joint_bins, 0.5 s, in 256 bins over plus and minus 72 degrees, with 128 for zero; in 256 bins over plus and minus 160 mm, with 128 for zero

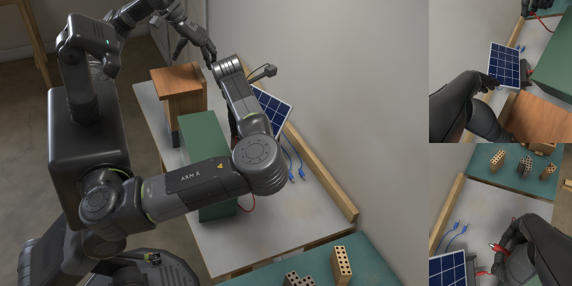R joints 113 13 -90 102 -86 98 9, 437 20 261, 35 46 -81, -2 -87 -50, 1, tips 18 34 106, 18 57 108, 7 44 67, -10 42 60, -22 40 54. L joints 82 75 -35 126 101 -99 21, 330 295 329, -6 8 -99, -86 51 9, 96, tips 15 12 123, 21 -106 124, 4 -106 125, -13 -107 122, -28 -104 102. Torso joints 289. Base. Camera 92 -760 1049, 20 68 -71, 96 -28 0

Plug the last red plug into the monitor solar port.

128 127 128 128 128 128 129 0 128 128 128 128 128 128 128 128 128 128 128 128 128 128 128 127 130 129 128 129 129 127 255 128 128 128 128 128 128 128 128 128 128 128 128 128 128 128 128 108 165 128
